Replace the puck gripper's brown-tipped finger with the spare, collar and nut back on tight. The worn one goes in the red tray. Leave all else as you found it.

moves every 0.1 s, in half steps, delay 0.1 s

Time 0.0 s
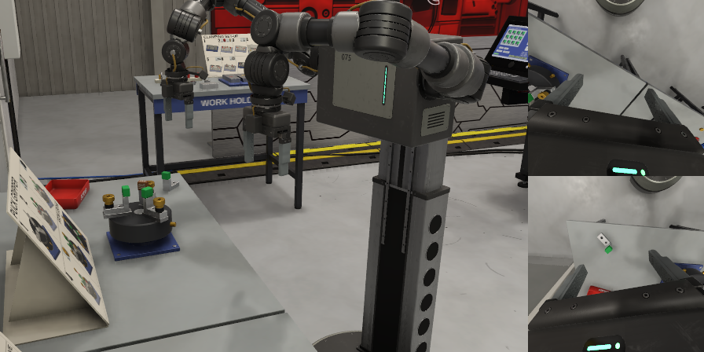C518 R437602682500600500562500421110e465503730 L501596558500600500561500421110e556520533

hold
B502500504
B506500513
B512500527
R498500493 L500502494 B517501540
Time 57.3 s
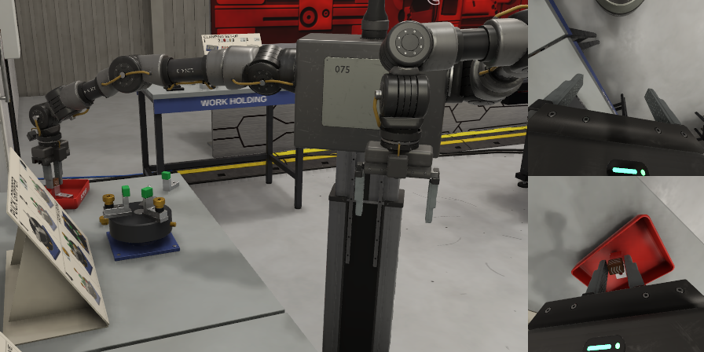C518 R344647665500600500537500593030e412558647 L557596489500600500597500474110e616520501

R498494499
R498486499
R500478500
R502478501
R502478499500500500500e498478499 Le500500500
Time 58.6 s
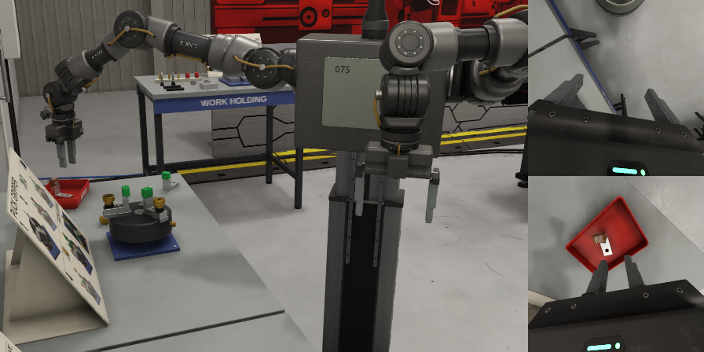C518 R357631669499600500537500593030e417528655 L557596489500600500597500474110e616520501

R625504528
R625504530499502498500
R622502531
R623504529
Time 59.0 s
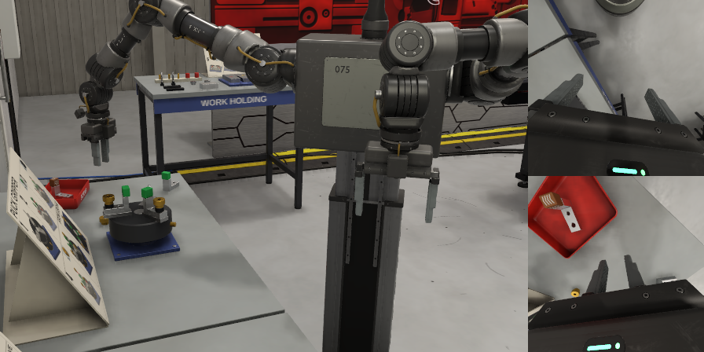C518 R381631675499600500539500592030e426514664 L557596489500600500597500474110e616520501

R621504529
R621504529501502498500
R616502529
R603502526
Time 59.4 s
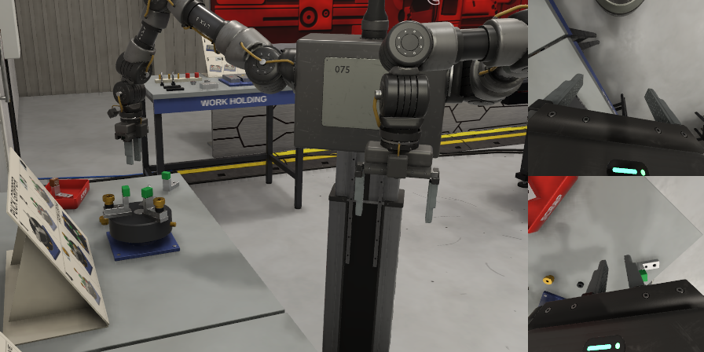C518 R405632680499600500540500592030e435506670 L557596489500600500597500474110e616520501

R587502522
R564502515
R545502510
R525500507
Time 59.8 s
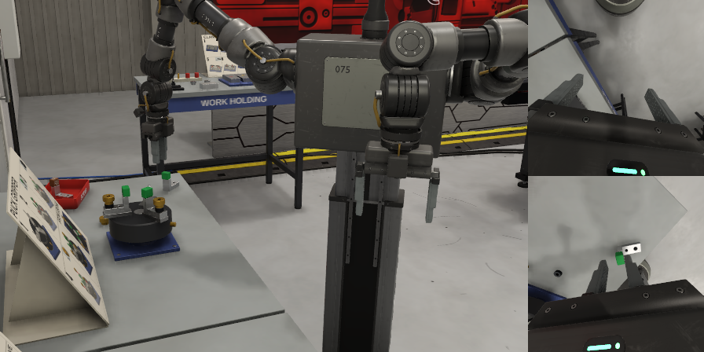C518 R422633685500600500540500592030e441503675 L557596489500600500597500474110e616520501

R515500504
hold
hold
hold
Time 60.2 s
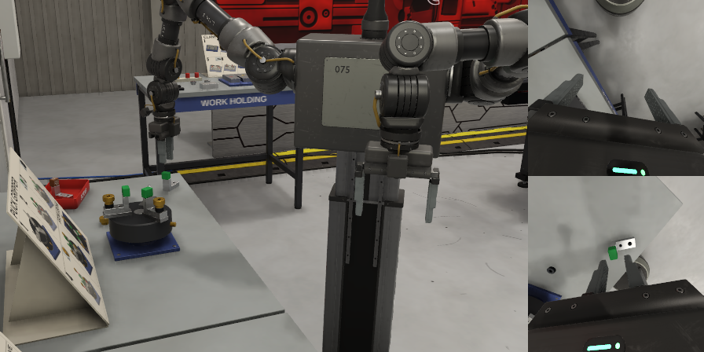C518 R426633686500600500540500592030e442502676 L557596489500600500597500474110e616520501

R499506496500502500500
R500514492
R500532492500502500500
R501548496
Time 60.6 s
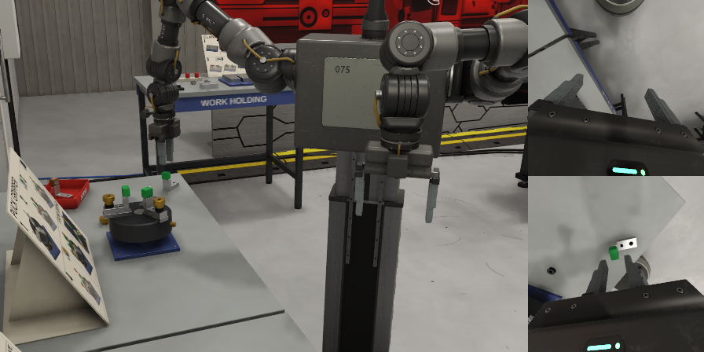C518 R426635685500600500541500591030e441503676 L557596489500600500597500474110e616520501

R501554498
R500550500
R500540500
R500530500
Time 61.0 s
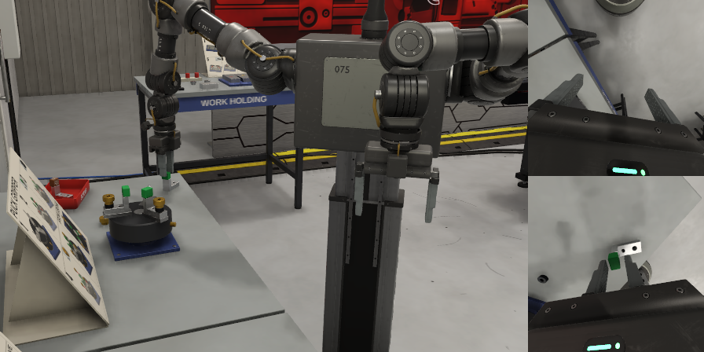C518 R426645684500600500541500591030e437512678 L557596489500600500597500474110e616520501

R501516498
hold
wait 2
R500500500500500500470
hold
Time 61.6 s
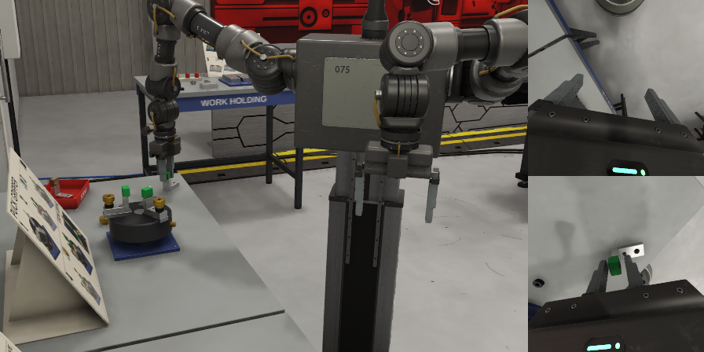C518 R426648684500600500541500591030e435516678 L557596489500600500597500474110e616520501

hold
hold
hold
hold
R502490501
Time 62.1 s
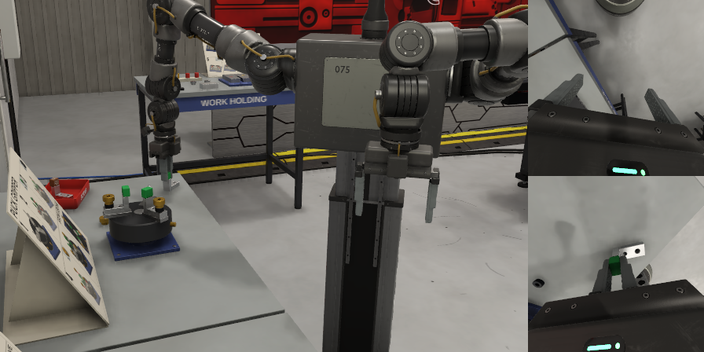C518 R426648684500600500541500591016e435516678 L557596489500600500597500474110e616520501

R502472501
R500450492
R500432475500498500500
R501428451500496500500
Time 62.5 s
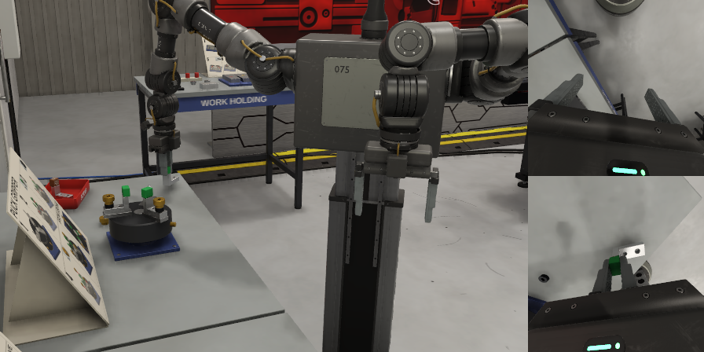C518 R426641683500600500541500591016e437511677 L557596489500600500597500474110e616520501

R500438423500494500500
R499450402500492500500
R498456394500490500500
R498458392498490499500
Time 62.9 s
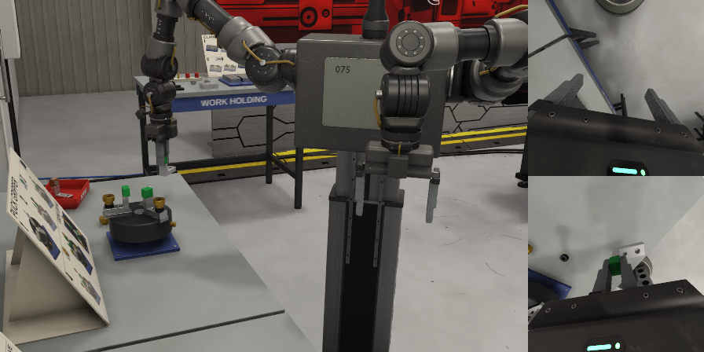C518 R426630668500600501537499593016e439499669 L557596489500600500597500474110e616520501

R499458390498490499500
R501458390498492499500
R501460388500490500500
R499460388500490500500
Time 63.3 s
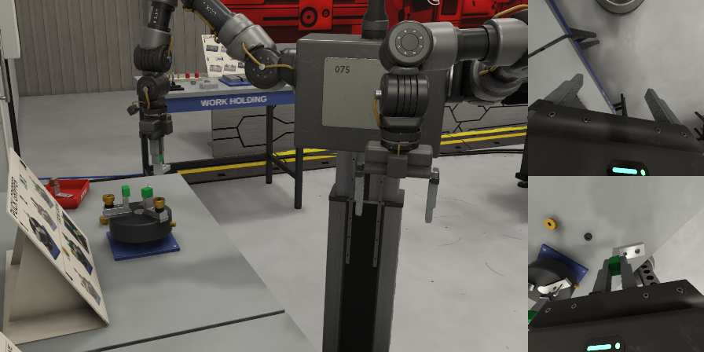C518 R425621647500600500531500595016e439492659 L557596489500600500597500474110e616520501

R497460389500490500500
R497458389498492499500
R499458390498490499500e502480453
R501460390498490499500e497496481
